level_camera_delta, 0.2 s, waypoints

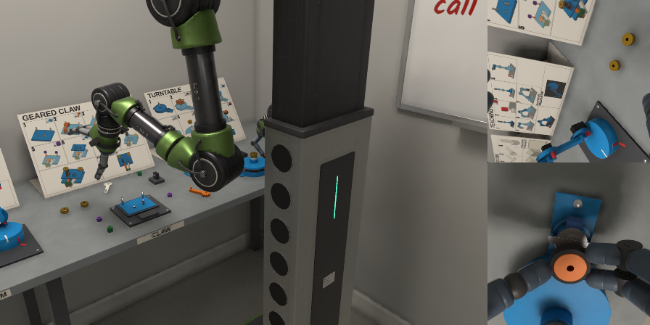R 85 653 1572, 0 100 0, 82 0 -57, 25, tips 0 -21 129, 12 21 130, -12 20 131. L -465 470 1177, -68 56 47, 46 83 -32, 126, tips 0 75 145, 12 -74 147, -12 -74 147. Base. Camera 692, 0 39 92, 100 1 0

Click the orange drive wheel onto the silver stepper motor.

R501502501500500500485t500503499i500497499m500497499 L500500501500500499500 B501500500
